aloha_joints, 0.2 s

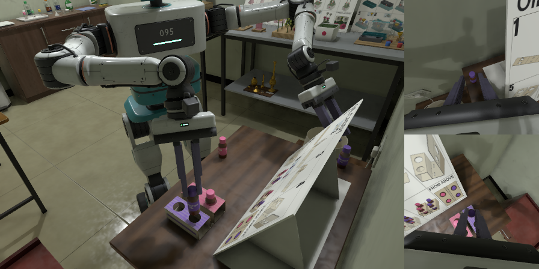R joints 95 20 -90 72 -107 84 -113, 643 -133 144, 36 -10 -93, -26 -97 0, 19. L joints 110 58 -124 105 -128 55 -101, 612 361 106, 65 17 -74, 26 -96 0, 42. Torso joints 280. Camera 1035 -267 582, -75 32 -58, 42 91 -5
[1.915, 1.009, -2.162, 1.825, -2.228, 0.952, -1.764, 0.33, 1.652, 0.356, -1.574, 1.254, -1.861, 1.465, -1.974, 0.15, 0.280]

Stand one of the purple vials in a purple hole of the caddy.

[1.915, 1.009, -2.162, 1.825, -2.228, 0.953, -1.763, 0.33, 1.643, 0.360, -1.579, 1.264, -1.869, 1.456, -1.966, 0.01, 0.280]
